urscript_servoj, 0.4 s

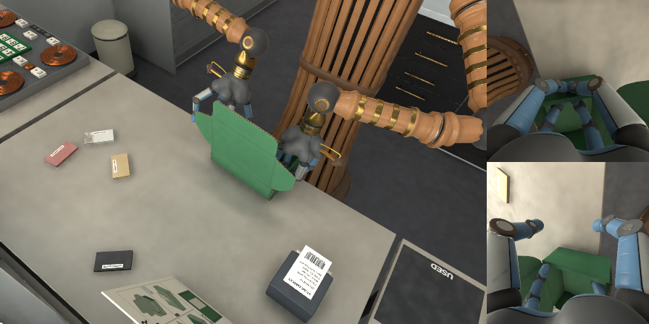R joints 50 72 -115 128 33 -87 -41, 588 -164 83, 45 -10 -89, -53 77 -35, 130, tips 0 -74 179, 73 0 179, -3 76 179, -73 0 179. L joints 48 62 -102 116 50 -88 -73, 595 120 58, 17 -2 -98, 79 60 13, 7, tips 0 9 175, 8 -2 175, -9 -18 178, -18 -6 177. Torso joints 463. Base. Camera 1225 289 871, -56 -29 -78, -57 82 10
servoj([0.8719, 1.2558, -2.0012, 2.2377, 0.5791, -1.5130, -0.7231]) # right
rq_move(86) # right
set_thumb([0.000, -0.074, 0.179]) # right
set_index([0.073, 0.000, 0.179]) # right
set_middle([-0.003, 0.076, 0.179]) # right
set_ring([-0.073, 0.000, 0.179]) # right
servoj([0.8378, 1.0798, -1.7853, 2.0290, 0.8772, -1.5331, -1.2682]) # left
rq_move(246) # left
set_thumb([0.000, 0.009, 0.175]) # left
set_index([0.008, -0.002, 0.175]) # left
set_middle([-0.009, -0.018, 0.178]) # left
set_ring([-0.018, -0.006, 0.177]) # left
set_torso([0.463])
set_base([0.000, 0.000, 0.0000])

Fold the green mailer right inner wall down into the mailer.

servoj([0.8763, 1.2456, -1.9990, 2.2104, 0.6157, -1.5144, -0.7333]) # right
rq_move(111) # right
set_index([0.074, 0.000, 0.179]) # right
set_middle([0.029, 0.035, 0.168]) # right
set_ring([-0.074, 0.000, 0.179]) # right
servoj([0.8326, 1.0823, -1.7890, 2.0158, 0.8674, -1.5492, -1.2613]) # left
rq_move(255) # left
set_thumb([0.000, -0.004, 0.165]) # left
set_index([-0.014, 0.000, 0.159]) # left
set_middle([0.000, 0.013, 0.158]) # left
set_ring([0.010, 0.000, 0.158]) # left
set_base([0.000, 0.000, -0.0002])
